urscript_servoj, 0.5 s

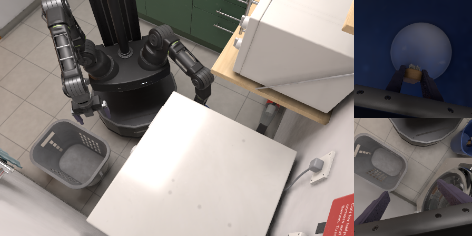R joints -87 16 -84 106 -4 74 4, 433 -198 748, 0 0 -100, 0 100 0, 110. L joints 27 83 -16 94 6 -11 35, 357 341 117, 8 3 -100, -93 36 -6, 35. Torso joints 215. Camera 1028 4 1810, -42 13 -90, 27 96 1
servoj([-1.5120, 0.2782, -1.4652, 1.8415, -0.0751, 1.2877, 0.0705]) # right
rq_move(0) # right
servoj([0.4749, 1.4450, -0.2793, 1.6399, 0.1094, -0.1952, 0.6077]) # left
rq_move(174) # left
set_torso([0.215])

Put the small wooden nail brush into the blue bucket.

servoj([-1.5080, 0.2803, -1.4621, 1.8411, -0.0737, 1.2878, 0.0694]) # right
servoj([0.5153, 1.5710, -0.2786, 1.4771, 0.1102, -0.1687, 0.6020]) # left
rq_move(254) # left
